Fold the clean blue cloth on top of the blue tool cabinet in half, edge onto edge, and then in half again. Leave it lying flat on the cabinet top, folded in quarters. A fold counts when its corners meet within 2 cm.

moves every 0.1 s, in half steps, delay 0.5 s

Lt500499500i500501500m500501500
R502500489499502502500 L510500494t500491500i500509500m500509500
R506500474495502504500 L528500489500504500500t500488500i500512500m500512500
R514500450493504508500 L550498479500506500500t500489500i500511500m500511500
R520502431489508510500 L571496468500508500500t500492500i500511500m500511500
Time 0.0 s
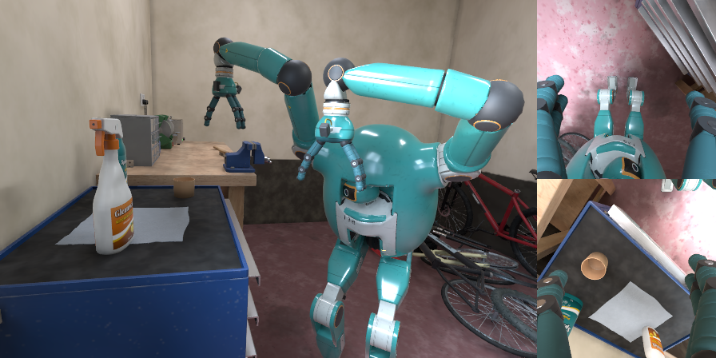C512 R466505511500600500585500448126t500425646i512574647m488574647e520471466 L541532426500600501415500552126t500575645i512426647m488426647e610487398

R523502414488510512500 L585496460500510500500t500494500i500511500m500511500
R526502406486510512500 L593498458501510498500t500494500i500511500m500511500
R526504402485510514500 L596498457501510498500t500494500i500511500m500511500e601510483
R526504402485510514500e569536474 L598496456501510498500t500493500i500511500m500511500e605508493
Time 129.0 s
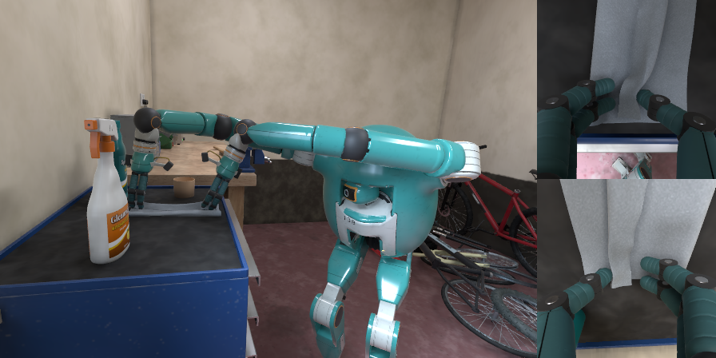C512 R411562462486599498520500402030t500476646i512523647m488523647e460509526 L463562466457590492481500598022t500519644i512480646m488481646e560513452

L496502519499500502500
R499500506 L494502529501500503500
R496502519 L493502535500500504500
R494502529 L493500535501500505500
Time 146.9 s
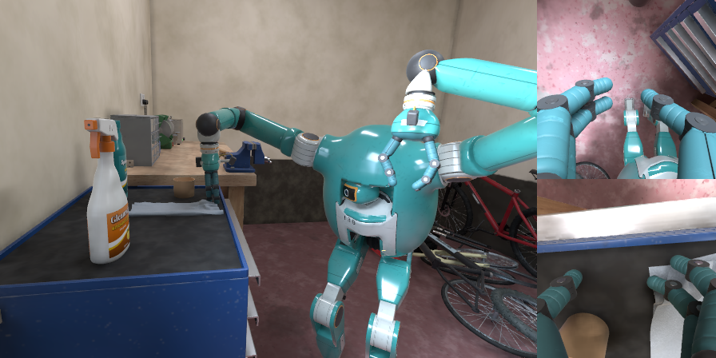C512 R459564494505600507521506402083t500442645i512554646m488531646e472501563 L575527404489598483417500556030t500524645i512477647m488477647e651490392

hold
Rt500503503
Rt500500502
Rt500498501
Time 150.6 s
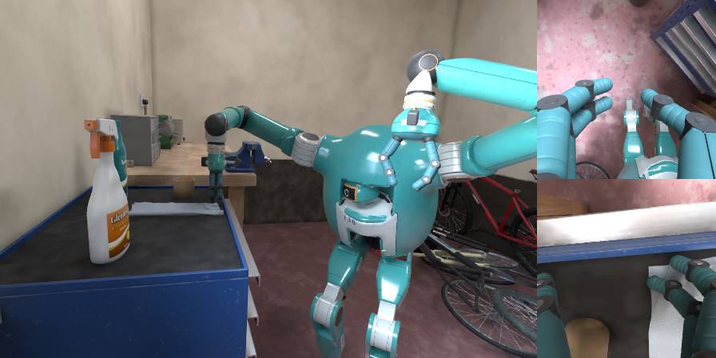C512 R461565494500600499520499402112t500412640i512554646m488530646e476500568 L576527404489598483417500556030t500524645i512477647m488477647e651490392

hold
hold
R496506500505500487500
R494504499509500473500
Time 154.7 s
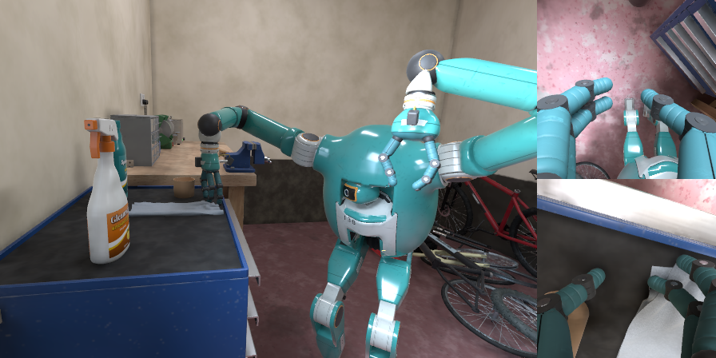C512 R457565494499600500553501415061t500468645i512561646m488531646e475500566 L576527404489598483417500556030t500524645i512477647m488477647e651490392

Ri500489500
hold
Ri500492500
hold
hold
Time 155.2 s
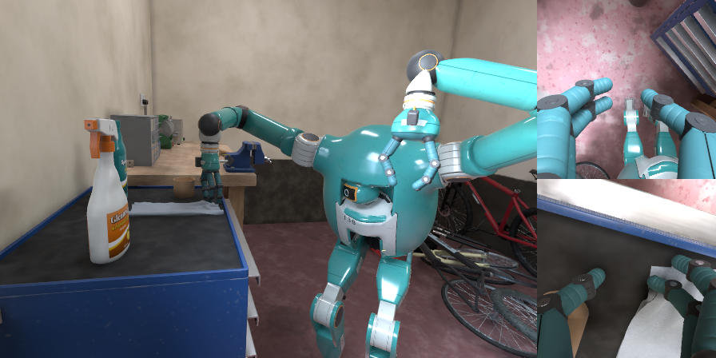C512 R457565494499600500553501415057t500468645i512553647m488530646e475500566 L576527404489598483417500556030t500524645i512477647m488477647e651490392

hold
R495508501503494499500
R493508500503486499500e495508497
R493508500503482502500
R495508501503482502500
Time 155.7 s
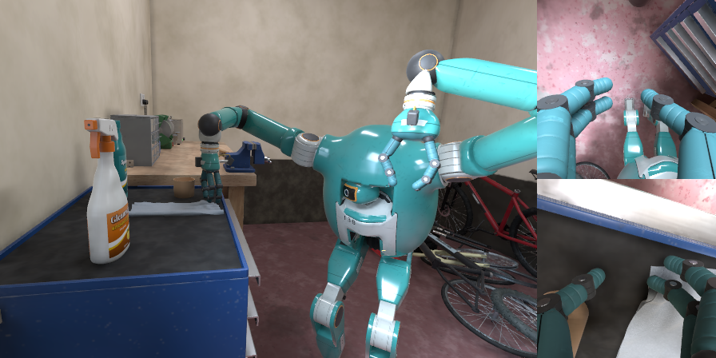C512 R457565494499600500553501415054t500468645i512547646m488531646e475500566 L576527404489598483417500556030t500524645i512477647m488477647e651490392

R496508502504488500500
hold
R499508502
hold
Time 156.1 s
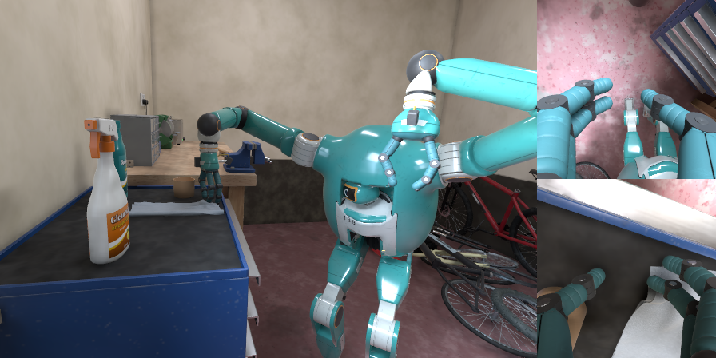C512 R456565494499600500560501420053t500468645i512546646m488530646e474501566 L576527404489598483417500556030t500524645i512477647m488477647e651490392

R499508502502500501500i500491500
Ri500487500
hold
hold
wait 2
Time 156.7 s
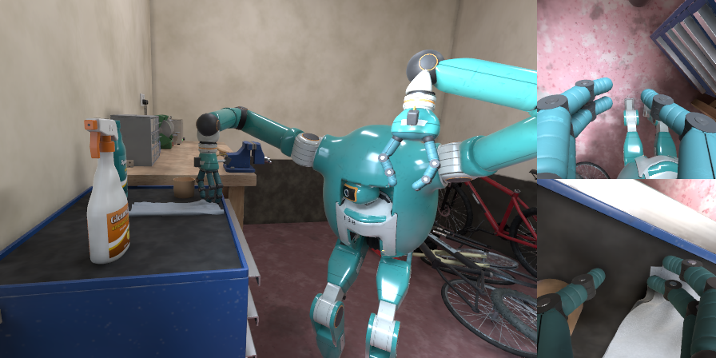C512 R455565494499600501564501423053t500468645i512546646m488531646e474501566 L576527404489598483417500556030t500524645i512477647m488477647e651490392

hold
hold
hold
hold
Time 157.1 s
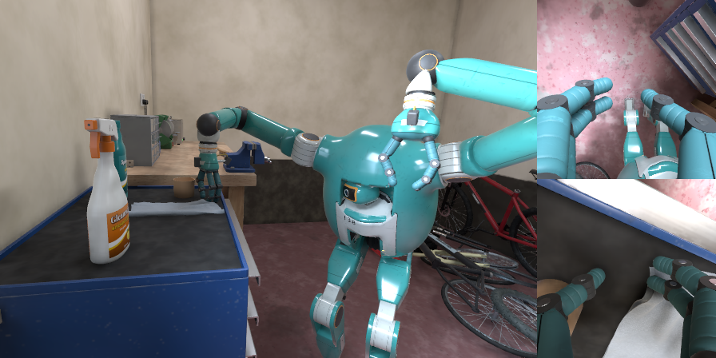C512 R455565494499600500564501423047t500468645i512535646m488531646e474501566 L576527404489598483417500556030t500524645i512477647m488477647e651490392

R501508503503498499500
R505508503503496499500
R507508504504494500500
R509508505503490502500i500499501
R508508502502490501500
R508508502503490499500
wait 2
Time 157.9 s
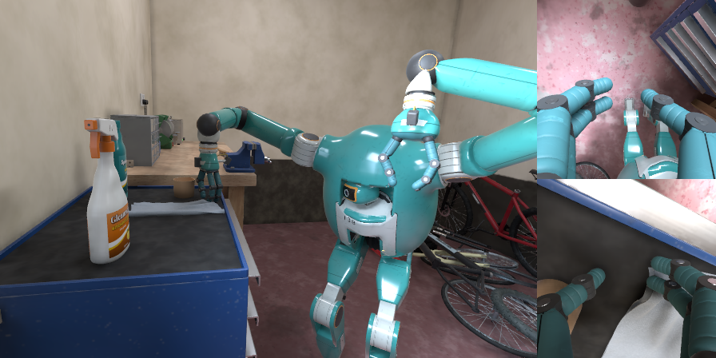C512 R456565494499600500566501425047t500468645i512534646m488530646e474501566 L576527404489598483417500556030t500524645i512477647m488477647e651490392

hold
Ri500493501
hold
R501508503
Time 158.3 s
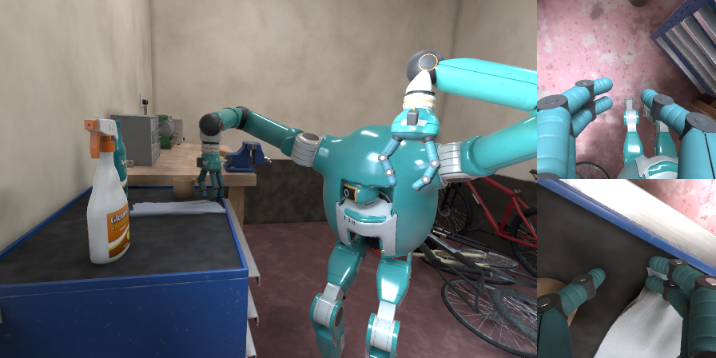C512 R457565494498600500570501429045t500468645i512532646m488529646e475501567 L576527404489598483417500556030t500524645i512477647m488477647e651490392

hold
hold
hold
hold
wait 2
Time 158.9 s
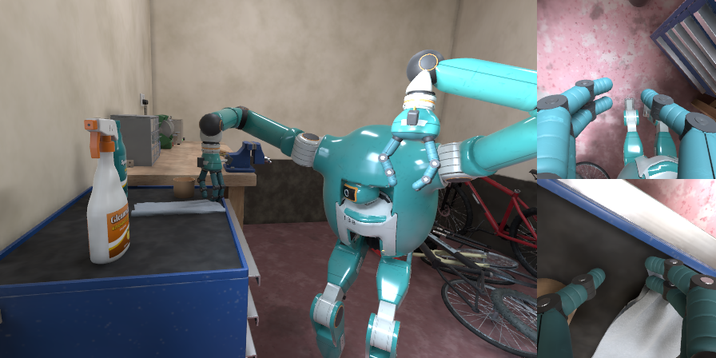C512 R457565494499600500570501429043t500468645i512526646m488529646e475501567 L576527404489598483417500556030t500524645i512477647m488477647e651490392

R499498502
R501488503
R501480503i500499500
R503474507
R504466512
R507462516
R507466516
R506474513
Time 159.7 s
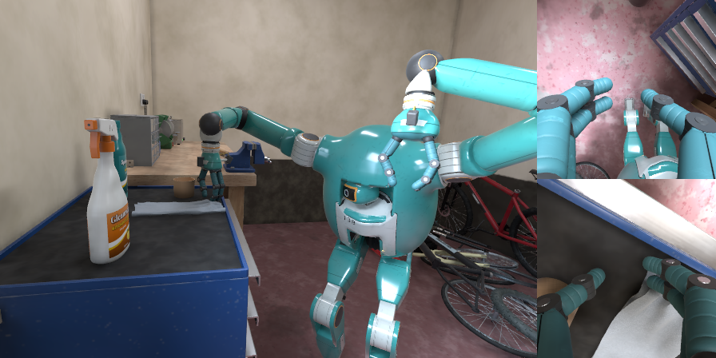C512 R457563495499600501570502429043t500468645i512525647m488531647e475501567 L575527404489598483417500556030t500524645i512477647m488477647e651490392

R502486508
hold
R500500500
hold
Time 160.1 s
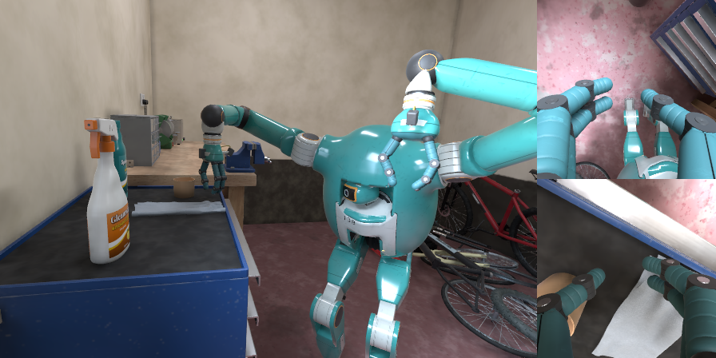C512 R458556497498600501570502429043t500468645i512525647m488531647e477500569 L575527404489598483417500556030t500524645i512477647m488477647e651490392

Rt500504500i500499500m500496500
R496498495500506500500t500505500m500495500
R492494490500514500500t500505500m500495500
R485490486500522500500t500501500m500499500
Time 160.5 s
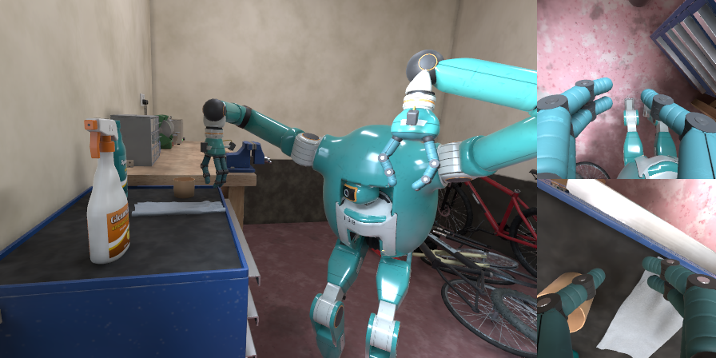C512 R459553499498600501570502429043t500468645i512525647m488531647e478500570 L575527404489598483417500556030t500524645i512477647m488477647e651490392

R481488482500528500500t500504499i500497499m500497499
R478486478500532500500t500502500i500500499m500498500
R477484477500536500500t500503499i500498499m500497499
R477484477500536500500t500505499i500496499m500495499
R478484478500536500500t500501500i500500501m500499500
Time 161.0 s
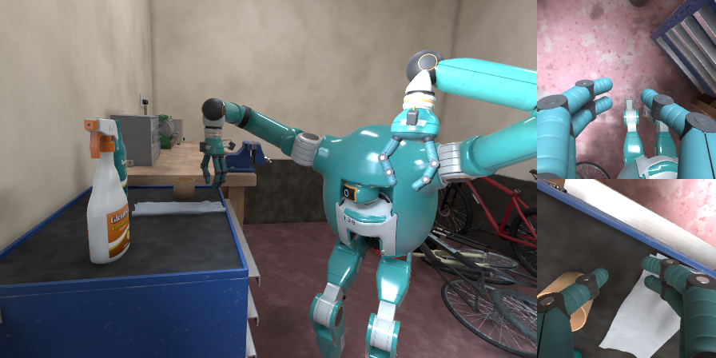C512 R457552497499600502563502423035t500472645i512524647m488526647e476500568 L575527404489598483417500556030t500524645i512477647m488477647e651490392

R477486479502536501500t500499501i500502501m500501501
R476488478502536501500i500503501
R475490476499536502500
R475490476499536502500
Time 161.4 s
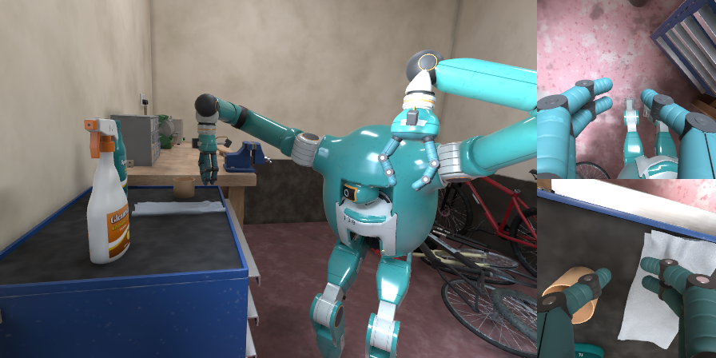C512 R453549492499600502544502410030t500475645i512522646m488524646e472501562 L575527404489598483417500556030t500524645i512477647m488477647e651490392

R474492477500536500500
R474494477500536500500
R473496479499536502500
R471498478499536502500
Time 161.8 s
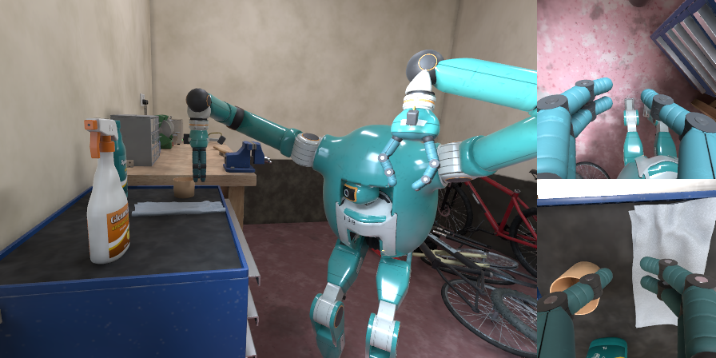C512 R448546488500600502519502402030t500475645i512523647m488523647e469502556 L575527404489598483417500556030t500524645i512477647m488477647e651490392

R471500478499536502500
R472502476500536500500
R471504478500536500500e492500470
R471504478499536502500
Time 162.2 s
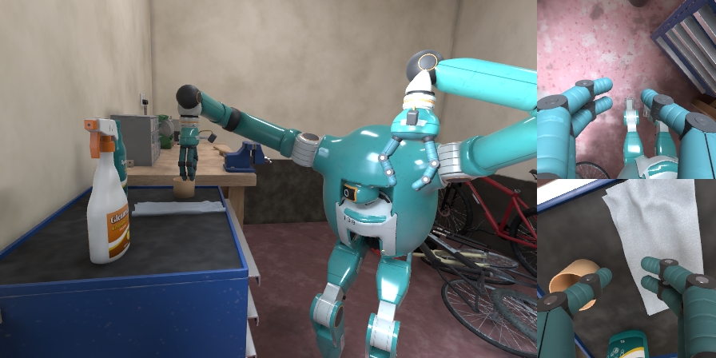C512 R442545483500600502491502400031t500475645i512523647m488523647e466503550 L575527404489598483417500556030t500524645i512477647m488477647e651490392

R471502478499536502500
R470504480499536502500
R468504479499536502500
R471502478499536502500
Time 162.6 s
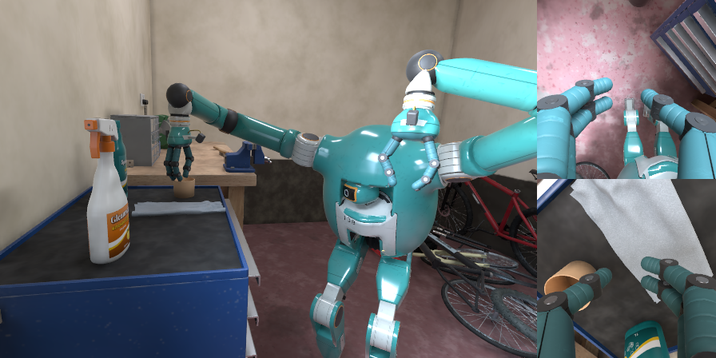C512 R436545478501600502465502406031t500475645i512523647m488523647e464504543 L575527404489598483417500556030t500524645i512477647m488477647e651490392

R471502478502536501500
R471502478500536500500
R471504478499536502500
R471504478499536502500
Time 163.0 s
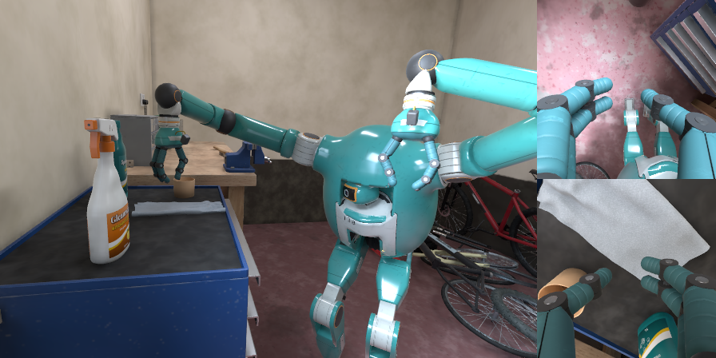C512 R430545473500600501441501420031t500475645i512523647m488523647e462505537 L575527404489598483417500556030t500524645i512477647m488477647e651490392

R471504478499536502500
R471508478499536502500
R473518479499532502500
R477528484501526503500
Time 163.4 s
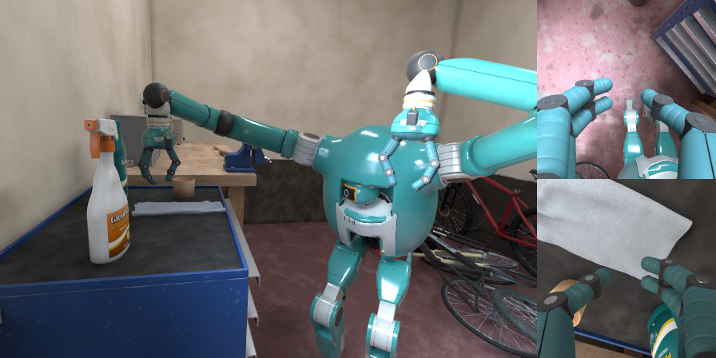C512 R423546469501600501421501439031t500475645i512523647m488523647e461507529 L575527404489598483417500556030t500524645i512477647m488477647e651490392

R487534490502516501500
R495532497500506500500
R500520500
hold
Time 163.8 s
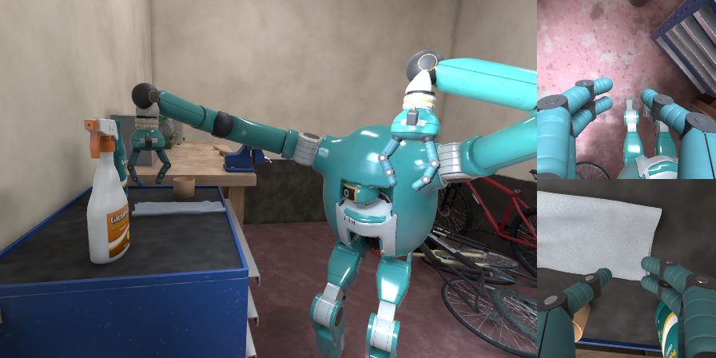C512 R417547464500600500408500462031t500475645i512523647m488523647e461508521 L575527404489598483417500556030t500524645i512477647m488477647e651490392

hold
hold
R504518500
R508534502
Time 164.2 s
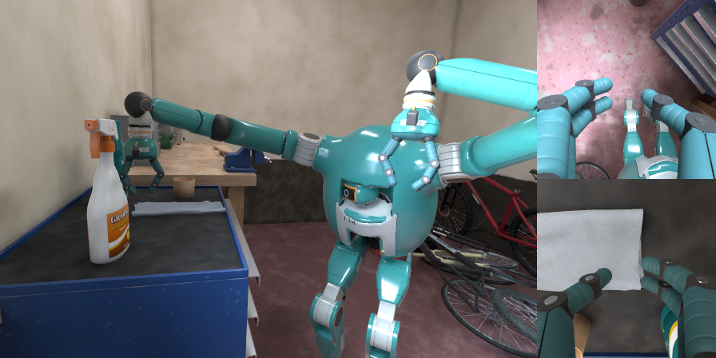C512 R415554462500600500404500471031t500475645i512523647m488523647e460510519 L575527404489598483417500556030t500524645i512477647m488477647e651490392

R508540502
R506538501
R504534500
R502526501
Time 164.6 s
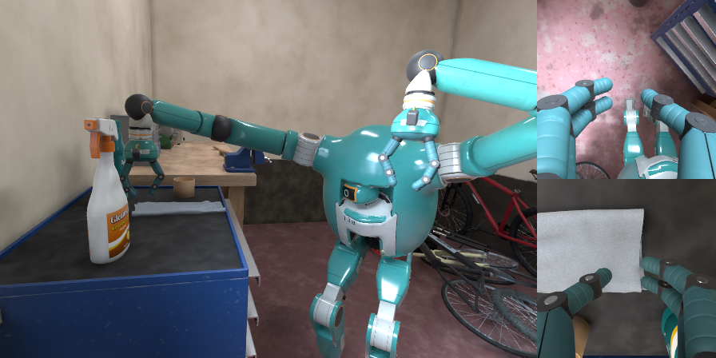C512 R415555462500600500404500471031t500475645i512523647m488524647e460511520 L575527404489598483417500556030t500524645i512477647m488477647e651490392

R500514500
hold
hold
Rt500504500i500497500m500497500
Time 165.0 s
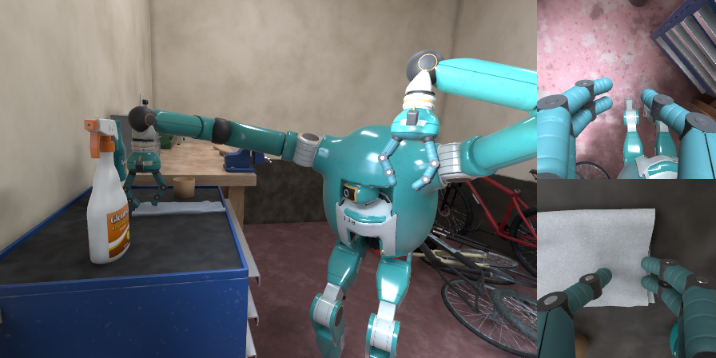C512 R417564462500600500404500471031t500475645i512523647m488523647e460513523 L575527404489598483417500556030t500524645i512477647m488477647e651490392

R502510501t500505500i500496500m500496500
Rt500505500
Rt500505500i500496501m500496501
Rt500505500i500496501
Rt500505500i500496501m500496501
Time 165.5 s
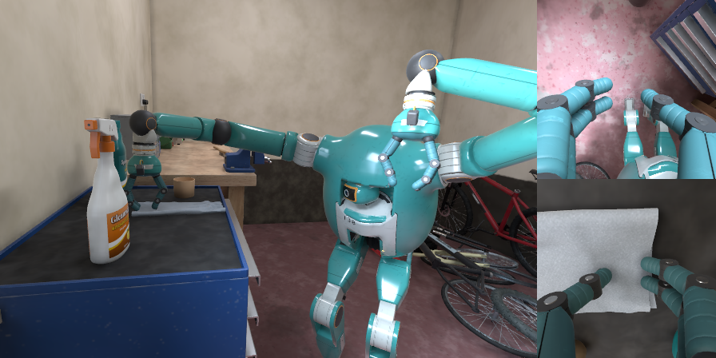C512 R417565462499600500404499471029t500476645i512523646m488523646e460514524 L576527404489598483417500556030t500524645i512477647m488477647e651490392

R500510500t500505500i500496500m500496500
Rt500505500i500496500m500496500
Rt500505500i500496500m500496500
Rt500505500i500496501m500496501
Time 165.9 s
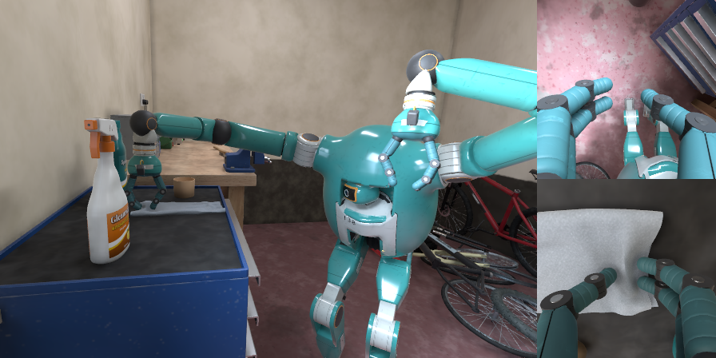C512 R417565462499600499404499471018t500482645i512518646m488518646e460514524 L576527404489598483417500556030t500524645i512477647m488477647e651490392

Rt500505500i500497501m500497501
Rt500505500i500496501m500496501
Rt500506500i500495500m500496500
Rt500506499i500499500m500495500
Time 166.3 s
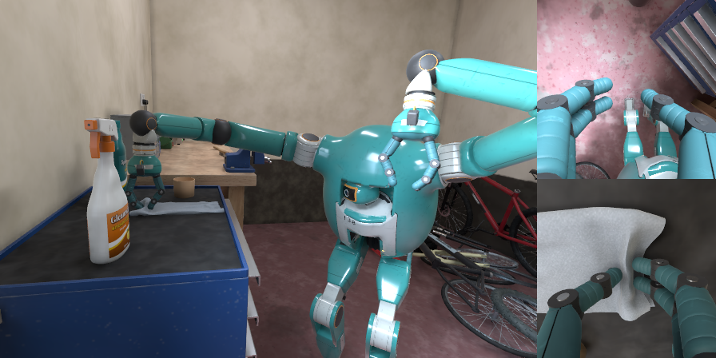C512 R417565462499600500404499471008t500488645i512513646m488513646e460514524 L576527404489598483417500556030t500524645i512477647m488477647e651490392

Rt500501499m500495500
Rm500494500
Rt500503499m500499500
Rt500507498i500497499m500498499
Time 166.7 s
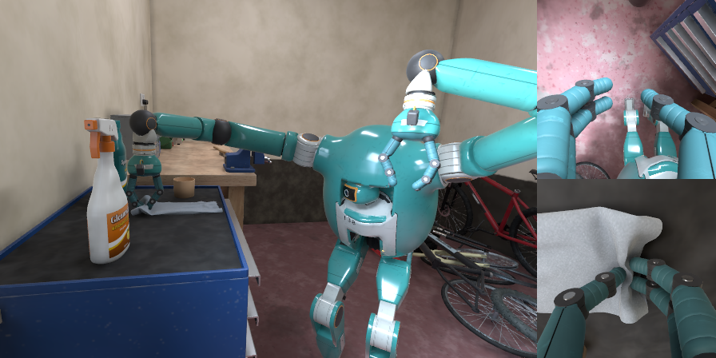C512 R417564462499600499404499471001t500491647i512511647m488509647e460514524 L576527404489598483417500556030t500524645i512477647m488477647e651490392

Rt500511496i500494498m500496498
Rt500512495i500493497m500494497
hold
hold
hold
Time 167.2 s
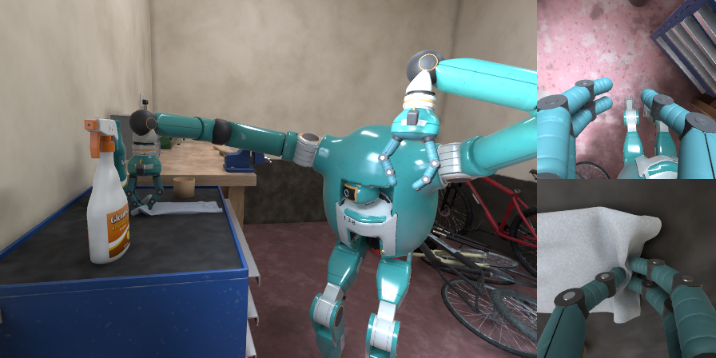C512 R417564462499600500404499471000t500492646i512511647m488507647e460514523 L576527404489598483417500556030t500524645i512477647m488477647e651490392

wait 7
R499510502501500503500
hold
hold
R497508501
hold
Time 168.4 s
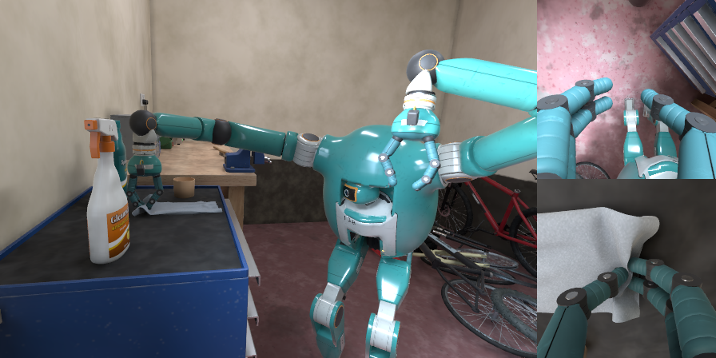C512 R417565462499600500404499471000t500493646i512510646m488507646e460514523 L576527404489598483417500556030t500524645i512477647m488477647e651490392

R497506501
hold
hold
R488498497501500498500t500509496
R475488495t500508496i500496499m500494498
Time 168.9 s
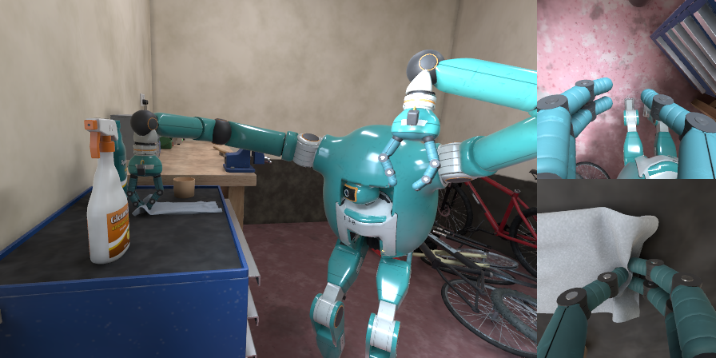C512 R417564462498600500404498471000t500493646i512509646m488507646e460513524 L576527404489598483417500556030t500524645i512477647m488477647e651490392

R478474494499500497500
R490460497499500497500m500495498
R506448501t500507497e504476493
R520442505502500501500
R536438510
R550446514
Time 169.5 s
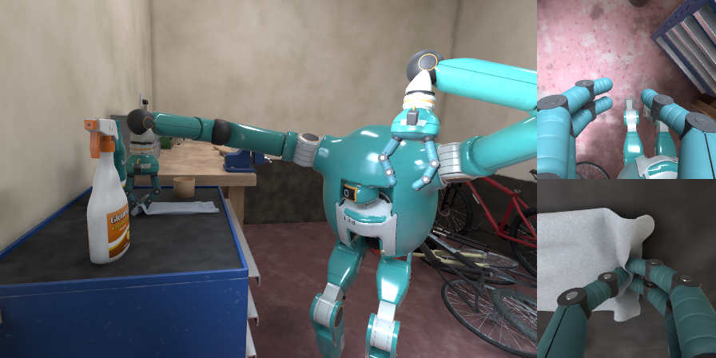C512 R414563461500600500404500471000t500494646i512509646m488508646e460513519 L575527404489598483417500556030t500524645i512477647m488477647e651490392

R562474516i500498499
R569506520
R567530521t500506497
R557538518
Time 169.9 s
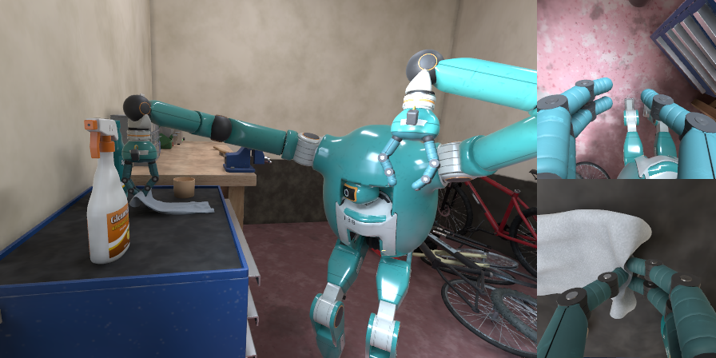C512 R417550462500600500404500471000t500494646i512509646m488508646e461508521 L575527404489598483417500556030t500524645i512477647m488477647e651490392

R542534511
R528526507
R514514504
hold
